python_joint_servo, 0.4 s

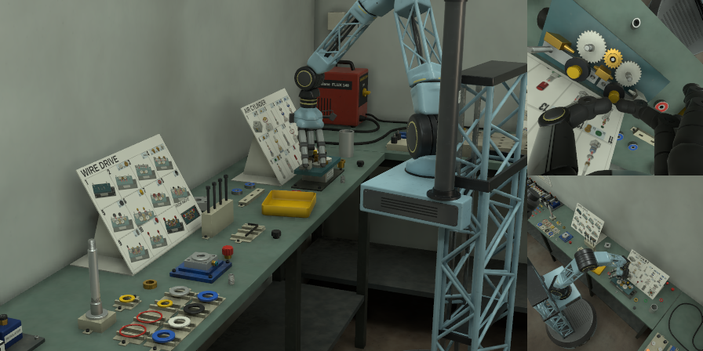R joints 48 27 38 121 -25 38 -129, 590 -149 98, 4 0 -100, -72 70 -2, 5, tips 0 -17 157, 30 114 165, 0 11 160, -30 114 165. Torso joints 479. Base. Camera -812 2098 809, 55 -78 -28, -82 -57 -1
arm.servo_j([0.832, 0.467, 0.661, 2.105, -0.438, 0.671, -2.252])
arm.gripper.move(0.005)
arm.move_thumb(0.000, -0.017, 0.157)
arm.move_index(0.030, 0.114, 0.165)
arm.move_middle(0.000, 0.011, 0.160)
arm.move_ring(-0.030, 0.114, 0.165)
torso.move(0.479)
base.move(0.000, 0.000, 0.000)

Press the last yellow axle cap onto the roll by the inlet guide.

arm.servo_j([0.838, 0.460, 0.667, 2.103, -0.430, 0.678, -2.259])
arm.gripper.move(0.000)
arm.move_thumb(0.000, -0.015, 0.156)
arm.move_index(0.030, 0.115, 0.165)
arm.move_middle(0.000, 0.008, 0.158)
arm.move_ring(-0.030, 0.115, 0.165)
